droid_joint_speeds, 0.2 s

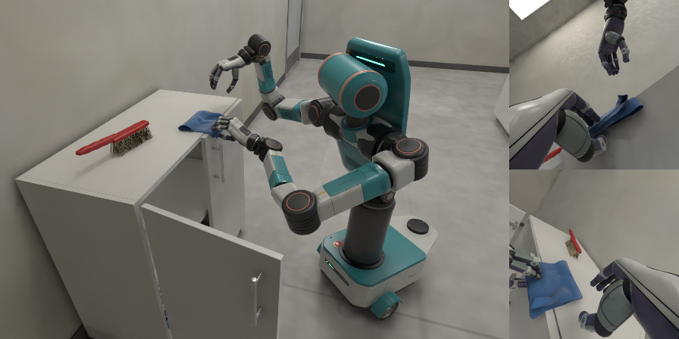R joints 25 69 65 124 81 -101 16, 435 -471 905, 37 -2 -93, 93 -6 37, 48, tips 15 16 122, 21 79 123, 4 79 123, -13 79 120, -28 81 107. L joints 95 -4 -91 106 -36 -56 95, 502 -349 791, 57 -75 -34, -20 27 -94, 26, tips 15 -26 122, 21 -66 123, 4 -68 123, -13 -67 119, -28 -69 108. Torso joints 59. Camera 910 729 1350, -39 -75 -54, -89 46 0

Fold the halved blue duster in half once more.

[0.00, 0.00, 0.00, 0.00, 0.00, 0.00, 0.00, 0.49, 0.000, 0.000, 0.000, 0.000, 0.000, 0.000, 0.000, 0.000, 0.000, 0.000, 0.000, 0.000, 0.000, 0.000, 0.000, 0.02, 0.00, 0.03, 0.02, 0.04, 0.00, -0.03, 0.81, 0.000, -0.013, 0.000, 0.000, 0.010, 0.000, 0.000, 0.016, 0.000, 0.000, 0.016, 0.000, 0.000, 0.017, 0.000, 0.000]
